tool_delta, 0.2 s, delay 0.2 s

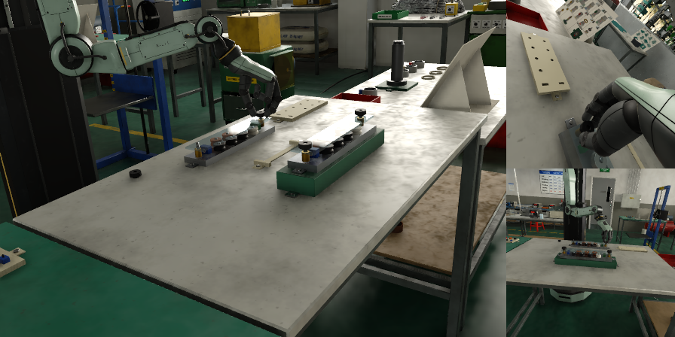R -4 372 1371, 0 100 0, 100 0 5, 18, tips 19 37 148, 31 74 150, 8 74 150, -14 52 67. Base. Camera 435, -2 37 93, 100 6 0

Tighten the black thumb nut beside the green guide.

R500501500500500554485t501514496i499494498m500494498r500500500 B500500500
